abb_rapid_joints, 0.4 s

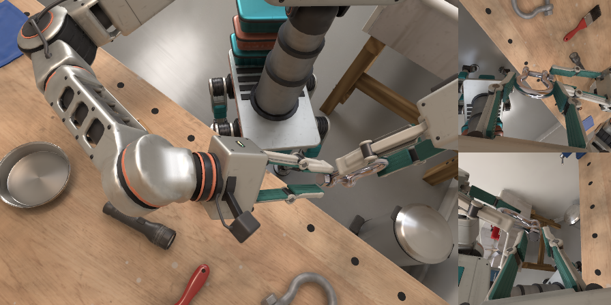R joints 61 56 -49 97 -69 80 146, 542 -181 264, -1 94 -35, 66 -26 -71, 31. L joints 106 2 -80 69 -105 105 38, 540 -110 302, 0 -34 -94, 0 -94 34, 72. Torso joints 315. Camera 673 -385 715, -38 15 -91, 14 98 11
T_ROB_R: MoveAbsJ [61.4,56.0,-48.9,97.0,-68.7,80.3,146.1], vmax, fine, tool0;
T_ROB_R: g_MoveTo 30.5;
T_ROB_L: MoveAbsJ [106.1,2.1,-79.9,69.2,-104.8,104.7,37.8], vmax, fine, tool0;
T_ROB_L: g_MoveTo 72.3;
Set_torso [314.6];

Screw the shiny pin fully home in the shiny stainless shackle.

T_ROB_R: MoveAbsJ [59.0,54.8,-44.9,97.4,-72.0,82.1,101.2], vmax, fine, tool0;
T_ROB_L: MoveAbsJ [106.2,2.2,-79.9,69.3,-104.7,104.7,37.8], vmax, fine, tool0;
T_ROB_L: g_MoveTo 62.4;
